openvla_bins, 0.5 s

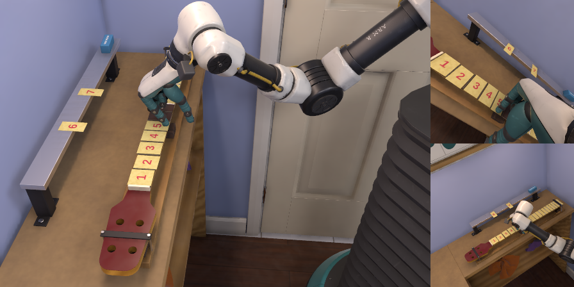R -106 -49 901, 13 75 65, -99 4 14, 35, tips 9 -5 124, 18 46 124, 7 45 63, -10 43 56, -21 42 52. Base. Camera 617, 0 -75 -66

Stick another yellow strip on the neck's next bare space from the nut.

103 124 127 128 128 128 96 128 128 128 128 128 128 128 128 128 128 128 128 128 128 128 128 128 128
